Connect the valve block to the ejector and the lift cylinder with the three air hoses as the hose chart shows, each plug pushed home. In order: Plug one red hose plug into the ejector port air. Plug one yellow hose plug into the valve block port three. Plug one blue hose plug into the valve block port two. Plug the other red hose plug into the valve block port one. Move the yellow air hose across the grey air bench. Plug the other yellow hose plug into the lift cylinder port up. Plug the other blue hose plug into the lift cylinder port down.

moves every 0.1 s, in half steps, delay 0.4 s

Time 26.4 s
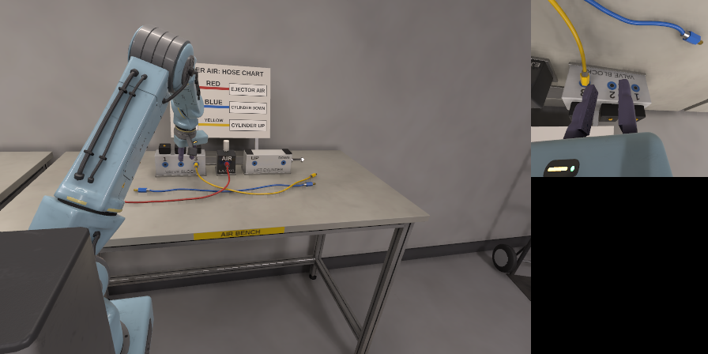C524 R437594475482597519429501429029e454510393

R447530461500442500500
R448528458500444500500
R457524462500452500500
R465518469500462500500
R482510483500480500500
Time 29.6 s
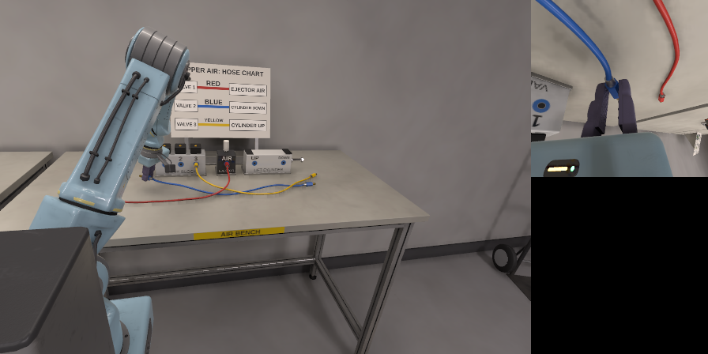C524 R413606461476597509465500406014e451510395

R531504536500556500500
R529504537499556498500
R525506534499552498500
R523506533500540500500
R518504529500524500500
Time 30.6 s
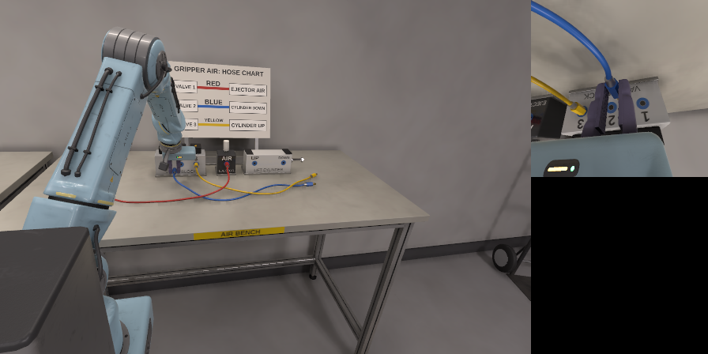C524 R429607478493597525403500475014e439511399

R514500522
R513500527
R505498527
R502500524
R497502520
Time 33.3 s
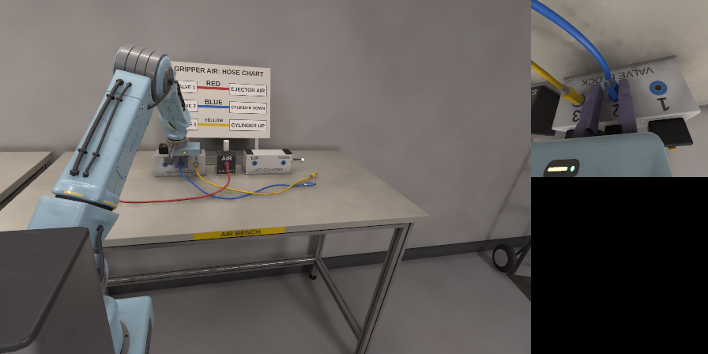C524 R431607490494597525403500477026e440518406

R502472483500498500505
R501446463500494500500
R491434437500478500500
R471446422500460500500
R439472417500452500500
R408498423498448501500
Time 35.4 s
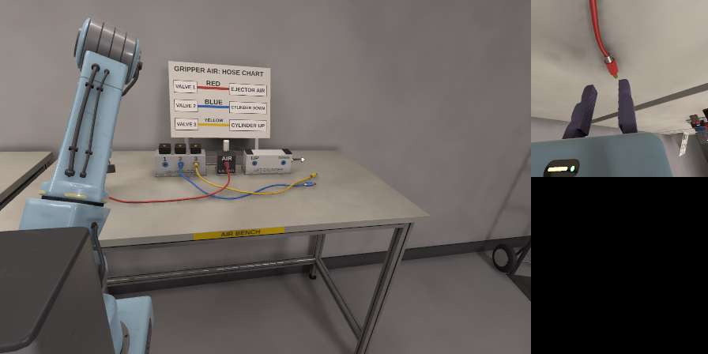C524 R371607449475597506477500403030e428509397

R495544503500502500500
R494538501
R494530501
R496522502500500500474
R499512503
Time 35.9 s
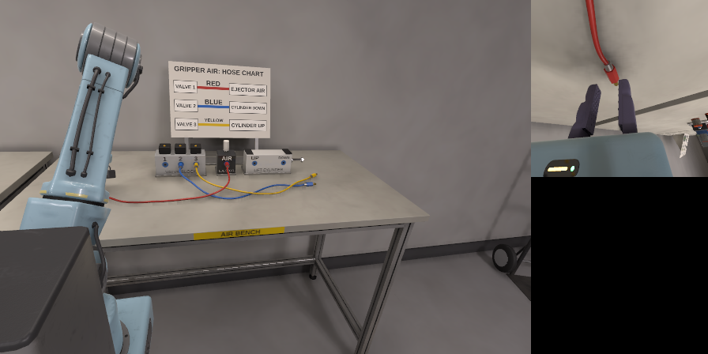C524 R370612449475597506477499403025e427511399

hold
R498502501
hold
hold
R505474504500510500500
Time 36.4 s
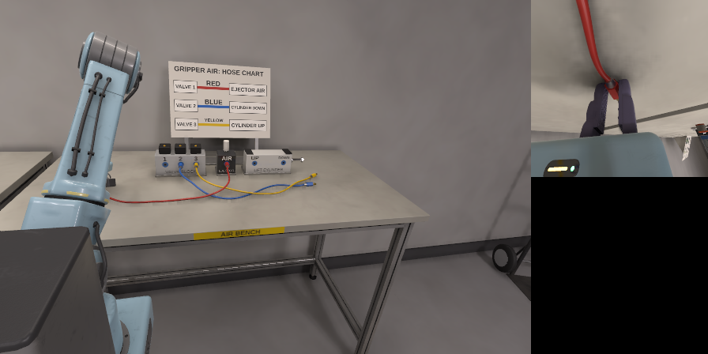C524 R370618450475597506476500403015e425515403

R515446508500522500500
R545438516500538500500
R574450528500552500500
R595470537500560500500
R601488539500560500500
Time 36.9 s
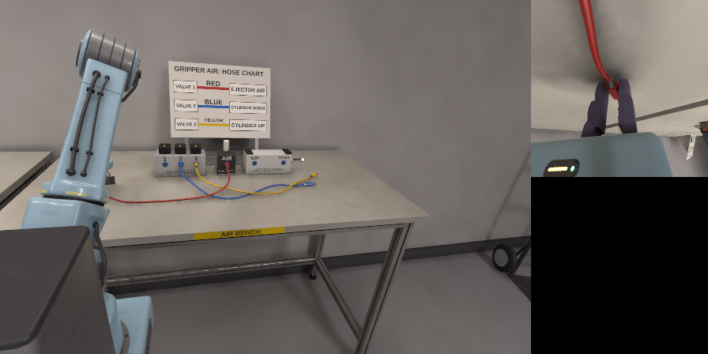C524 R370614451475597507471500404014e425514402

R603500542500560500500
R600504546500560500500
R596504555499558498500
R587508560499556498500
R565508556500542500500
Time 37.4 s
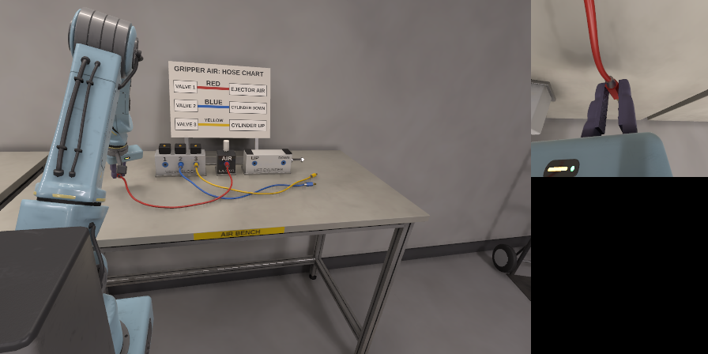C524 R393605459481596519428500431014e429505392

R542506543500526500500
R523504526
R507500508502502499500
hold
hold
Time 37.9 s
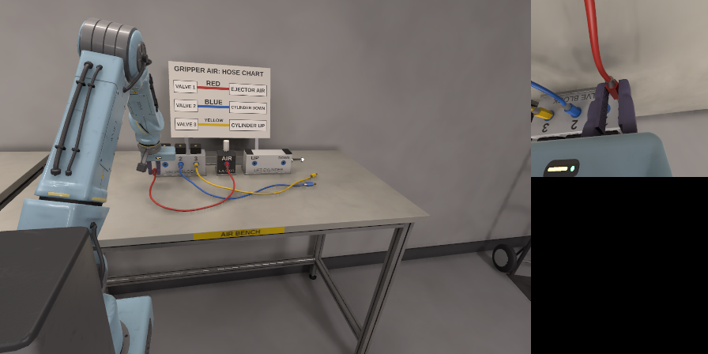C524 R415607474492597525404499472014e431508396

hold
hold
hold
R508500511500502500500
R515500524
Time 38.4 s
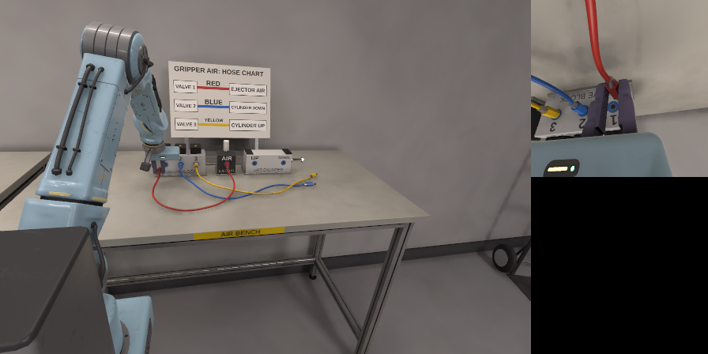C524 R416607476493596526403500475014e431510398

R513500529
R505498527499500498500
R501500522
R497500520
R497500520
R494500522
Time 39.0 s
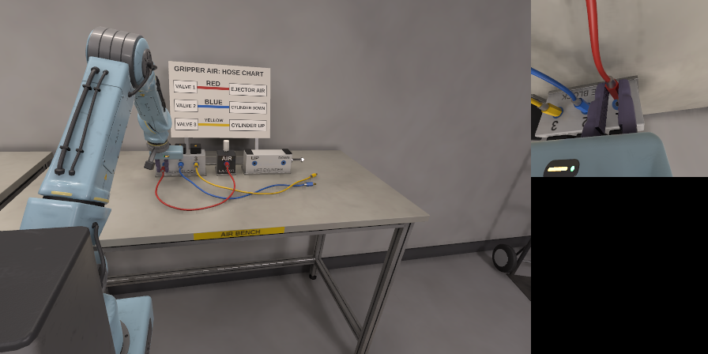C524 R419607480493596526403500476014e432512400

R493500524e506514515
R495500523501500502500e506514515
R494502522e501510511
hold
hold
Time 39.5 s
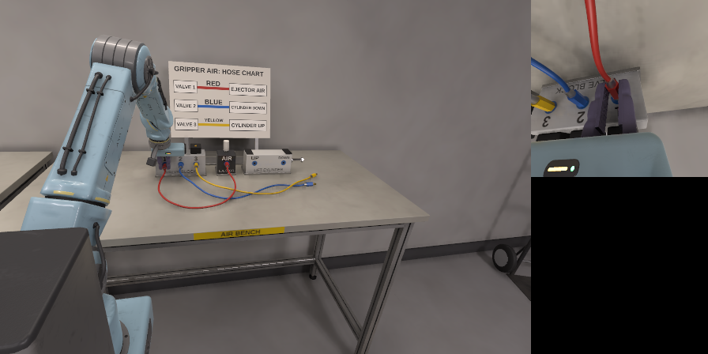C524 R418607485494597525403501476014e431515404

R499500503
R500500496
R501500493
hold
hold
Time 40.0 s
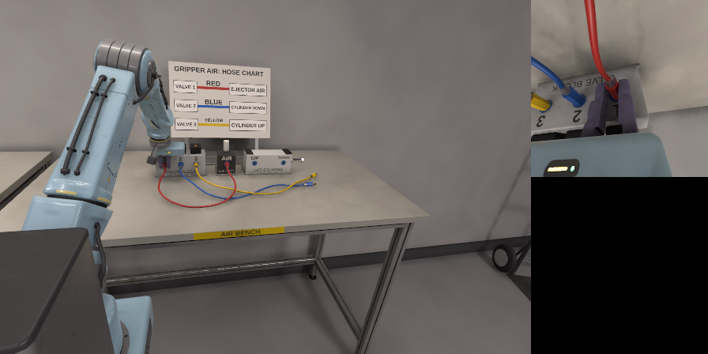C524 R418607487494597524403500476014e432517405

R498500496497500499511
R495500498
hold
hold
R500500500
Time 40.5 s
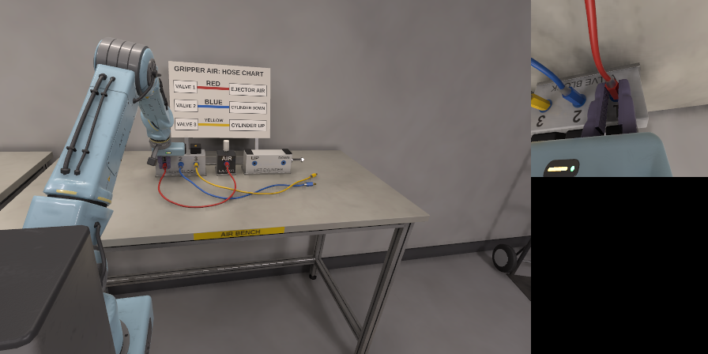C524 R418607487494596526403500476014e432516404

hold
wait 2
R507470483500502500505
R518442463502506499500
R545434444502520499500
R572450440502532499500
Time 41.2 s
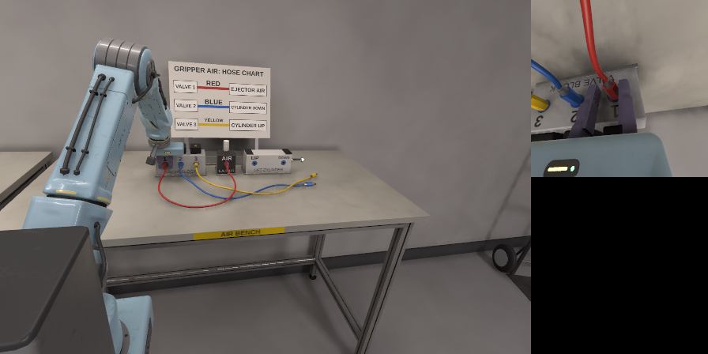C524 R417607487494597525403500476025e431516405

R602472458502538499500
R623492483502538499500
R631508511502540499500
R629510523504540498500
R627512529504538498500
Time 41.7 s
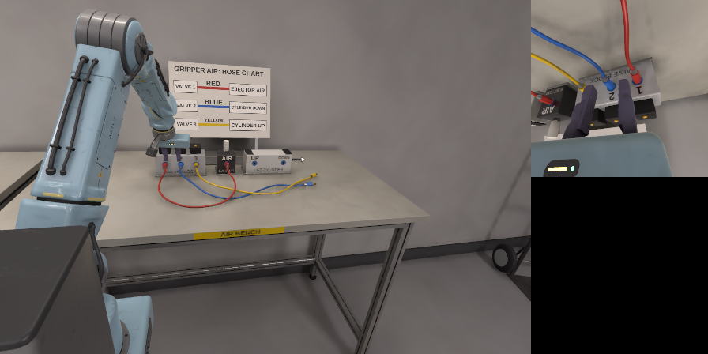C524 R429594475499596527400501493030e433505392

R628512531504538498500
R627512529504540498500
R628512531504540498500
R628512531504538498500
R630512530504540498500
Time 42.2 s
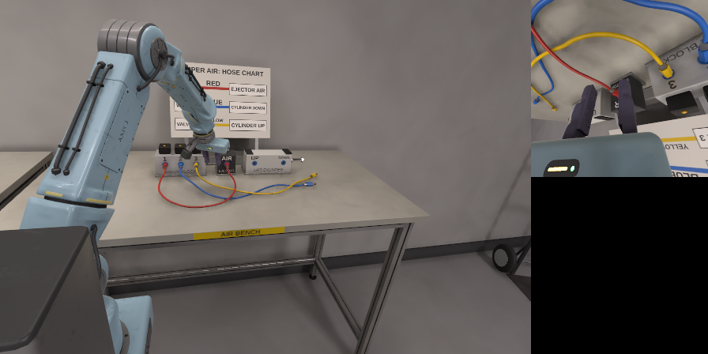C524 R464596479511595528405502530030e442507394

R626514527504540498500
R623518526504538498500
R624524524504538498500
R618528520504536500500
R599528515504528498500
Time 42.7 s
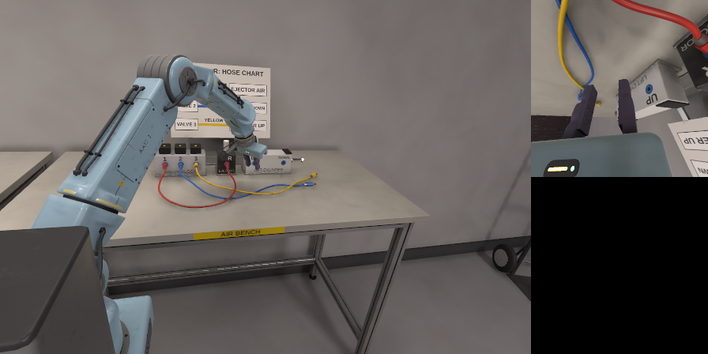C524 R499599487522594525423502563030e453520405

R573524508502520499500
R539514504502512499500
R514506501
hold
hold
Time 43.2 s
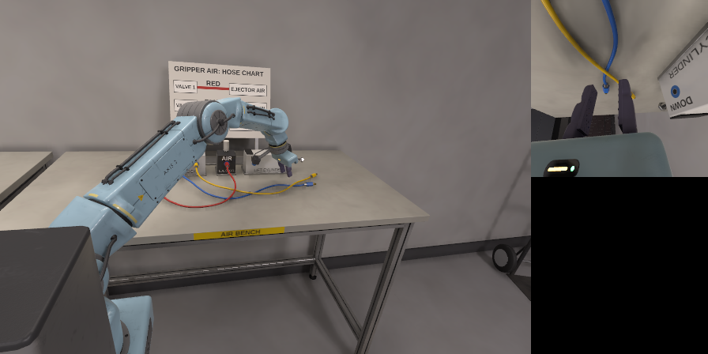C524 R530605492530594519446501584030e468544415

R508518502500500500497
R517536502500502500500
R520544503
R515536503500502500500
R509528504
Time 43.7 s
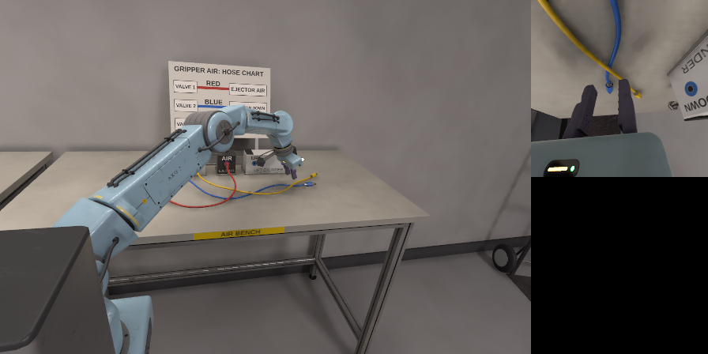C524 R533607493531593518449500586030e471550416

R508522502500500500473
R506510499
R506504494
R503502494
R504502491
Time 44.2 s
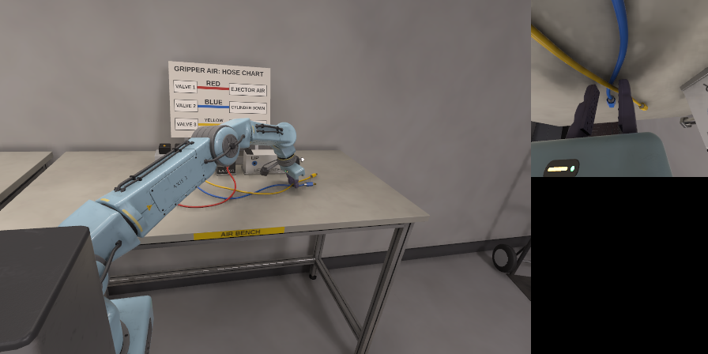C524 R537617494531593517450500587025e475558418

hold
hold
hold
hold
hold
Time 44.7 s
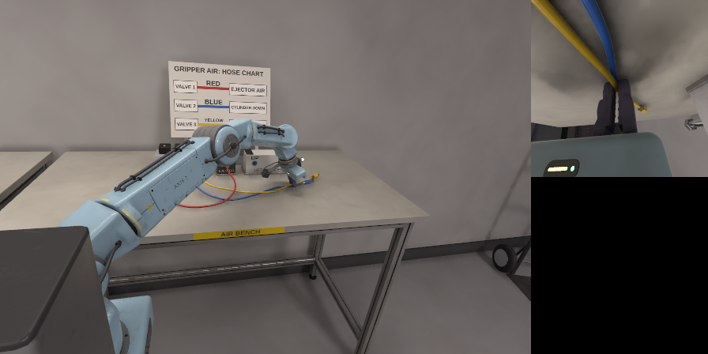C524 R538618492531593518450500587005e476558417

R494498481
R484496458
R476494438
R473496433
R469496426e478416460
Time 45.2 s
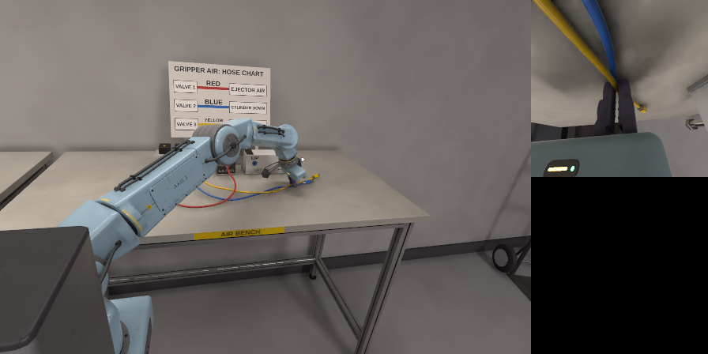C524 R538618492531593518450500587005e476558417

R469498421
R470498419
R468500420
R472502431
R480502447
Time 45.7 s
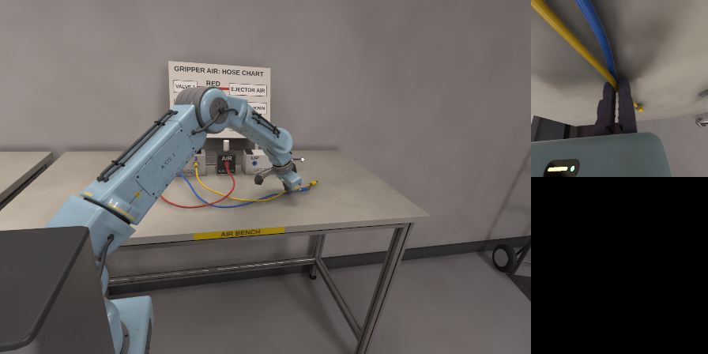C524 R531617474531593518450500587005e470535409

R490502469
hold
R499502498
R500500500
hold
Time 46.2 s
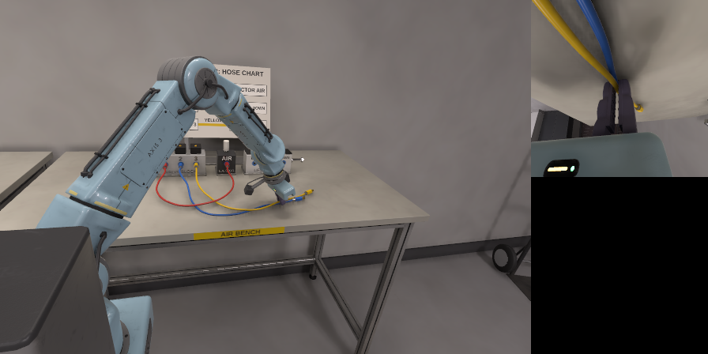C524 R524617456531593518450500587005e465520400

hold
R500500500500500500517
R499500503
R498502505
R497502504
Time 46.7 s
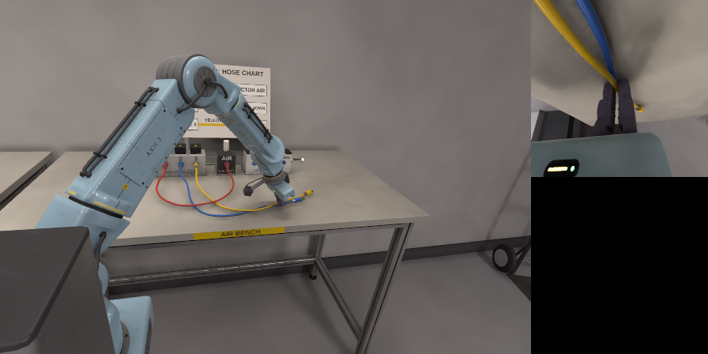C524 R524617455531594518450500587005e465519399

hold
hold
hold
R506476506500498500508
R516452516500496500500
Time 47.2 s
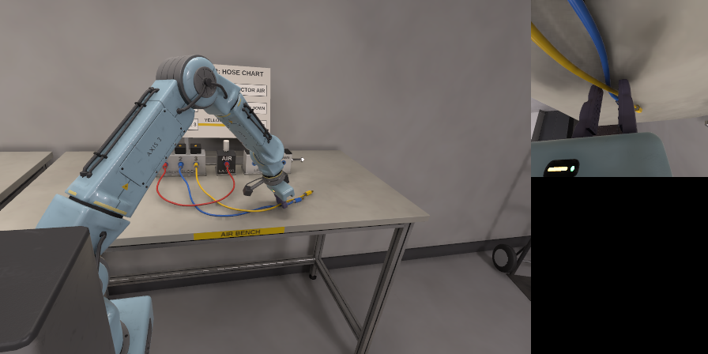C524 R524617456531594518450500587022e464520399

R537448535500488500500
R558462553498482501500
R569480560498480501500
R567492561500480500500
R556500554501482502500
R544502540501486502500
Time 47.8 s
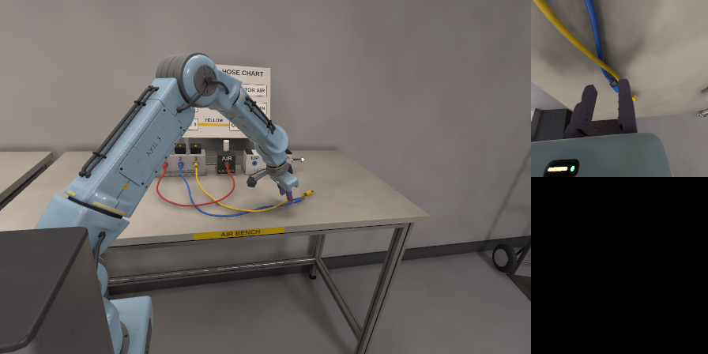C524 R528609460530594519446500584030e466519398

R523500522
R507500508
hold
hold
R506520503500500500496
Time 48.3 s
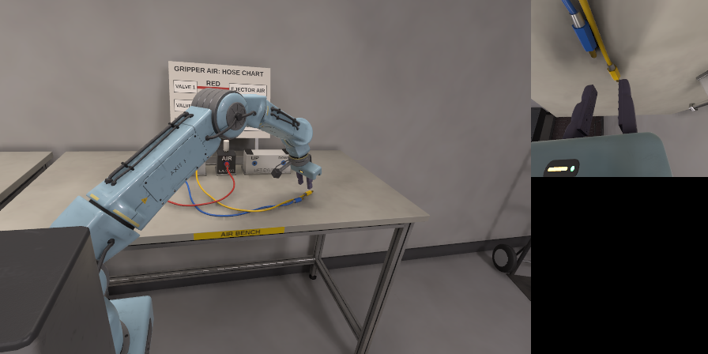C524 R544607474525594522433500574030e481536403

R513538507
R514544508
R511536508
R508528507
R506522506500500500474
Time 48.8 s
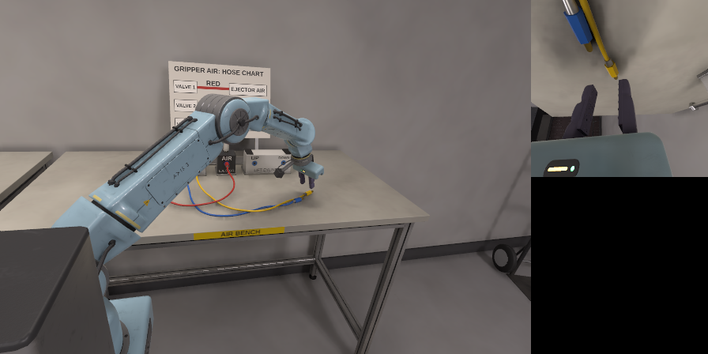C524 R545608475525594523432500574030e482538404

R504510503
R504504498
hold
hold
hold
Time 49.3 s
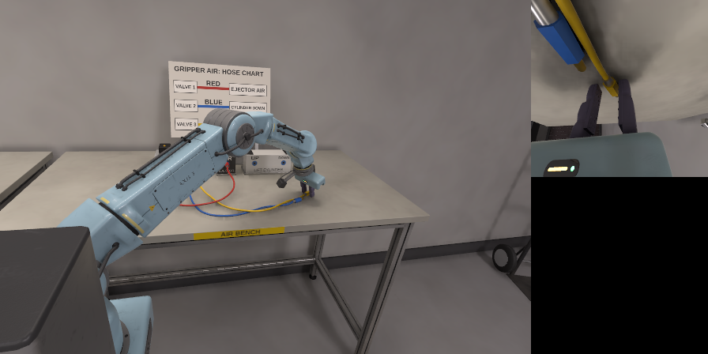C524 R548617477525594523432500574020e485546406

R492476502499490498500
R479450507500478496500
R450444516499462494500
R421458527497448490500
R404478534497442490500
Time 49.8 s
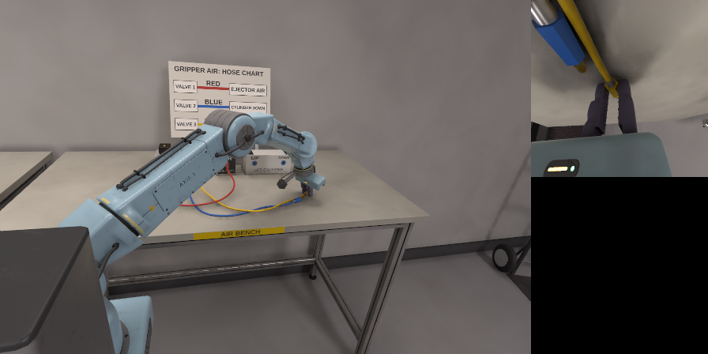C524 R548618477525594523432500574014e485546406

R399490532497442490500
R400500534497440490500
R396502536497440490500
R402506537498442492500
R406506537498446492500
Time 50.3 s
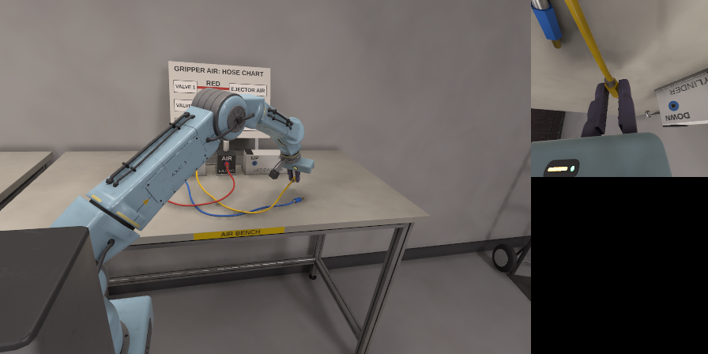C524 R533607483521593530410506542014e479534403

R424506532499460494500
R444504526500474496500
R472502515
R489500506500496500500
hold
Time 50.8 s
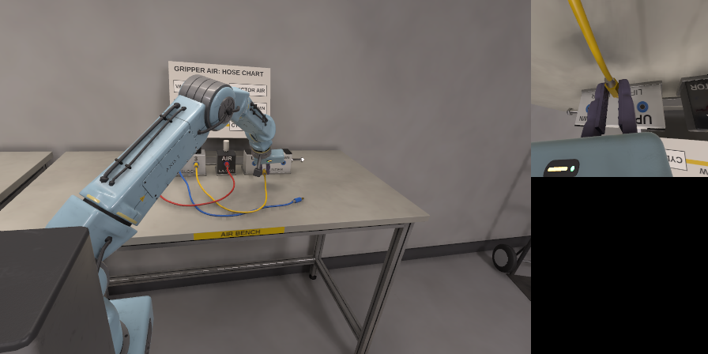C524 R506608492510593536402515488014e472530404

hold
R510496510
R517494523
R513496527
R505496527
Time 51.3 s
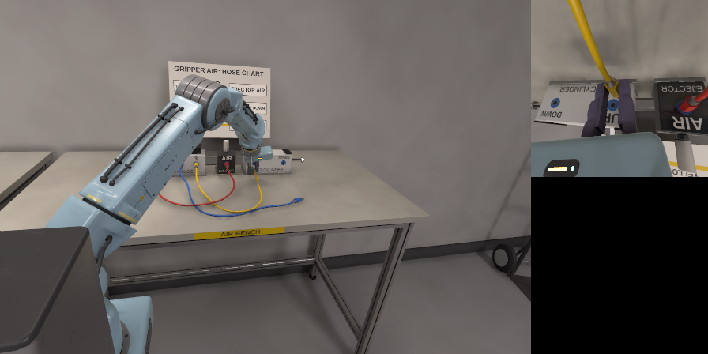C524 R498608496507593537404517476014e470530405

R501496522
R497498520502500499500
R494500519
R495500521
R495502525
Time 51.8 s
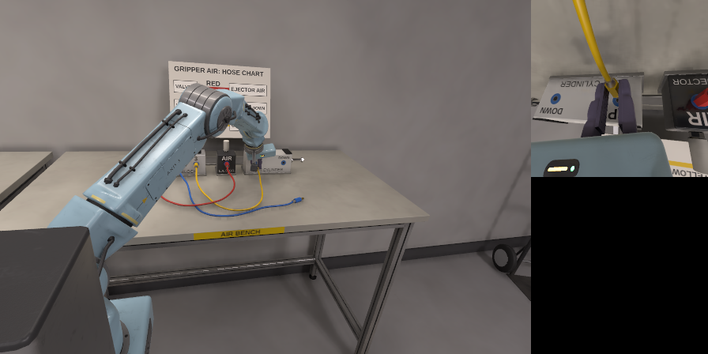C524 R500607501507593537404517476014e471536409

R495502525
hold
hold
R499502512
hold
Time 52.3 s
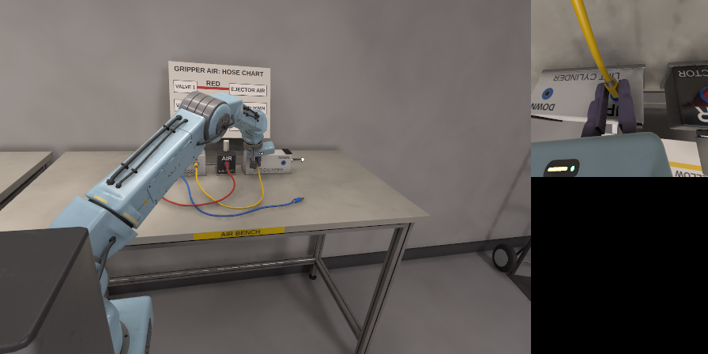C524 R499607506508593537404517476014e470540412

hold
R502502504
R503502496
R502502495
hold
hold
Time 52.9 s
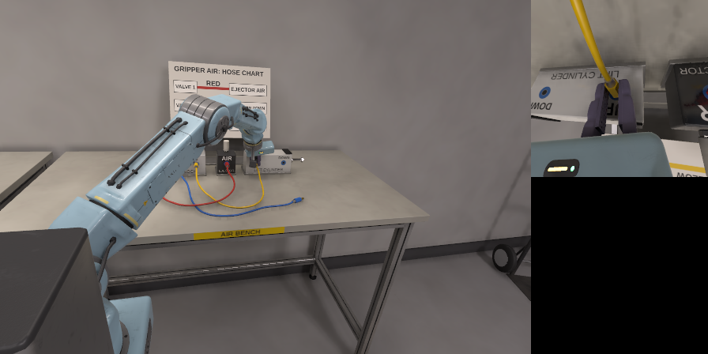C524 R499607507508593536404517476014e469542413

R499502498498500501511
R497502499
hold
hold
hold
hold
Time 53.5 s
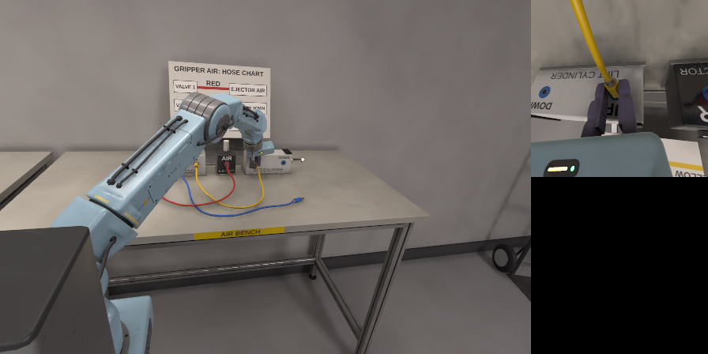C524 R499607507508592538404518476014e470540413

hold
R499474482500502500505
R503450464500506500500
R512442450504522503500
R522454447505538504500
R538470441507548505500
R552486433508554507500e498454458
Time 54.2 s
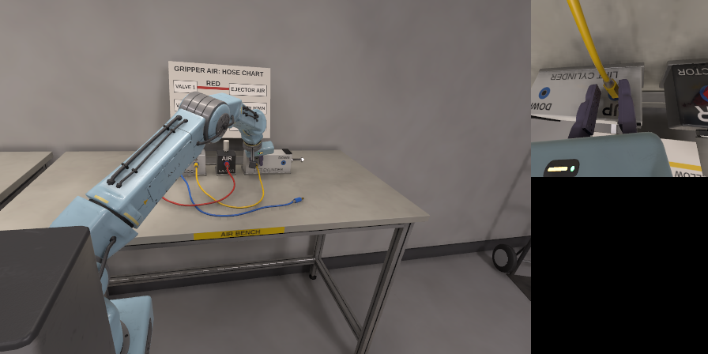C524 R499606505508593537404517477025e469538411

R565506431508556507500
R564518433508556507500
R563528436508556507500
R563532436507556505500
R563534436506556506500
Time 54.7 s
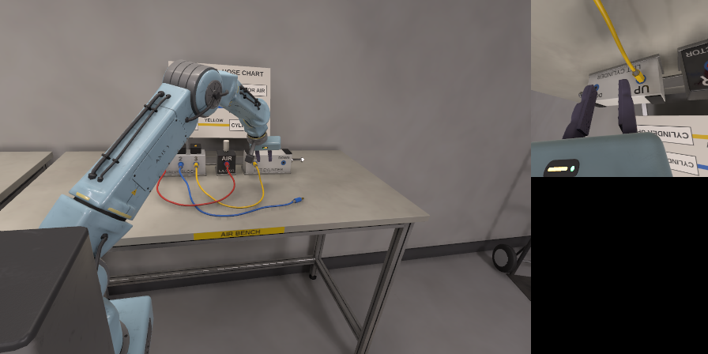C524 R507595490518591538402514513030e467522400

R558534439507554508500
R550530446507546505500
R538524457504534503500
R522514474503520501500
hold
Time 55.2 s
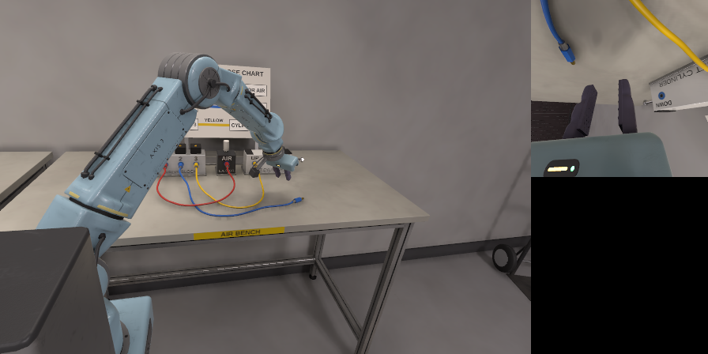C524 R524602472532589532422505563030e466518397

hold
hold
R507518501498498501495
R514536501
R518542504500500500500
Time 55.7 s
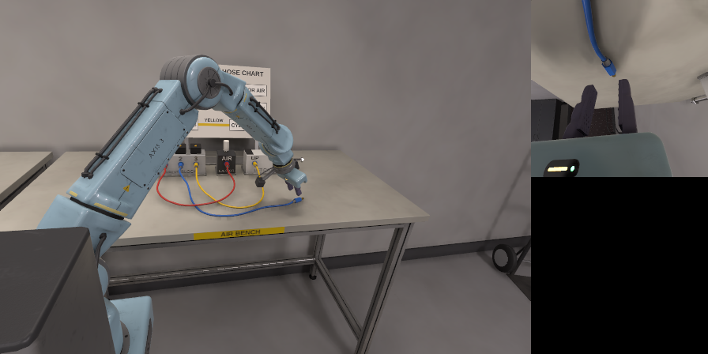C524 R533607462537589527442500581030e467519397

R515534506
R510526506
R509520504500500500474
R505510502
R504504498
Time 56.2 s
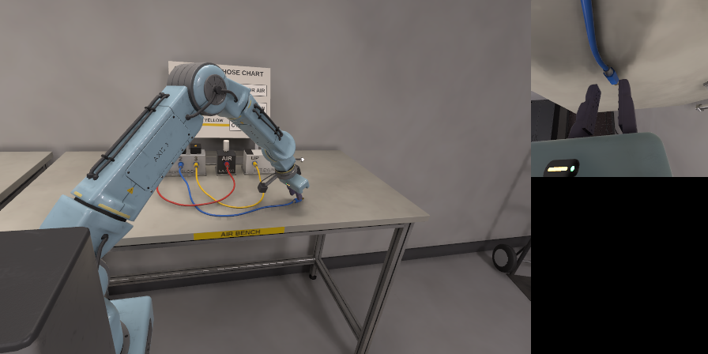C524 R536613463537589526441500581025e470523399

hold
hold
hold
R498484505498492496500
R497466515497480490500
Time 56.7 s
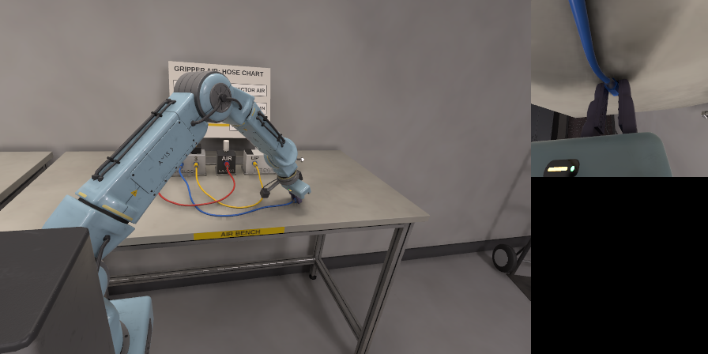C524 R538617463537589527441500581015e472526401

R492462536496466484500
R489472551493454479500
R487482560491448475500
R487490560491448475500
R486496562492448477500
